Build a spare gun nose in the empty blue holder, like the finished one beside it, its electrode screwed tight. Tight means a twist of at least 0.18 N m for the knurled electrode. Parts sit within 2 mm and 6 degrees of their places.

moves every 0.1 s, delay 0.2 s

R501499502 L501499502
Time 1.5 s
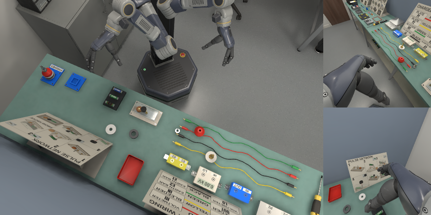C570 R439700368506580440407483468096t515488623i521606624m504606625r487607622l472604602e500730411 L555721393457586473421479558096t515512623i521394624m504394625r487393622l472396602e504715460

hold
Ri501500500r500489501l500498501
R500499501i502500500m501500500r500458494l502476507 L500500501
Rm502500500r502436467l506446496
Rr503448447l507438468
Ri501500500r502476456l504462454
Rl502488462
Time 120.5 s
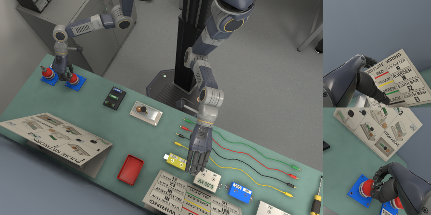C570 R369773397500600501485501401028t515525624i524568625m506568625r490541566l479540559e441721449 L523716279487587452522550584096t515512623i521394624m504394625r487393622l472396602e534724392

R500498502500459499500
R501497502499482499500
hold
R502498501500500500500
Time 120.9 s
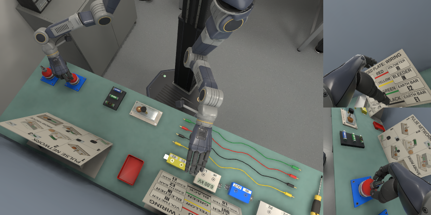C570 R368773397500600500540500408028t515525624i524568625m506568625r490541566l479540559e425712447 L523716279487587452522550584096t515512623i521394624m504394625r487393622l472396602e534724392

R501499501
hold
Rt500505500i500495500m500496500
R501500500500499500500
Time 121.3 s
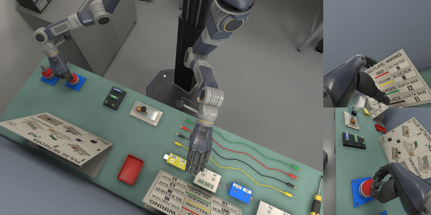C570 R369773398500600500541500409028t515525624i524568625m506568625r490541566l479540559e424711447 L523716280487587452522550584096t515512623i521394624m504394625r487393622l472396602e534724392

R501500500500498500500t500505500i500495500m500496500
Rt500501500i500498500
Rt500505499r500500499
Rt500509498i499497499m500497499r500500497l500500498
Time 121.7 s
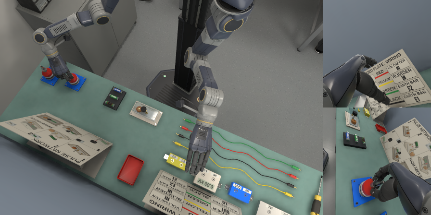C570 R368773397501600500542500409021t515528625i524563625m506564625r490541566l479540559e424711446 L523716280487587452522550584096t515512623i521394624m504394625r487393622l472396602e534724392

R501499501500505500500t501512496i499496498m500496498
R502499500500525501500i499495498r500500497l501500497
R502499500500545501500t501512497i499494499m500494498r500500497
R502499501500554500500t501512497i499494499l501501498
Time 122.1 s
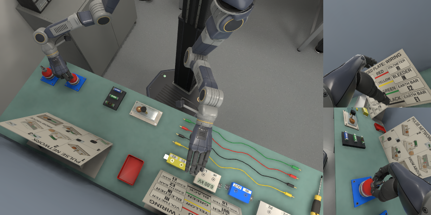C570 R368773397500600500528500404018t515530624i524563625m506564625r490541563l479540557e429714448 L523716279488587452522550584096t515512623i521394624m504394625r487393622l472396602e534724392

R502499500500555500500t502513497m499493498r500500497l500500498
R501499499500553501500i499494498r500500497l500500498
R500498499500551501500l500500498e539510496
R501498500500549501500r500501497l500501498e532506491
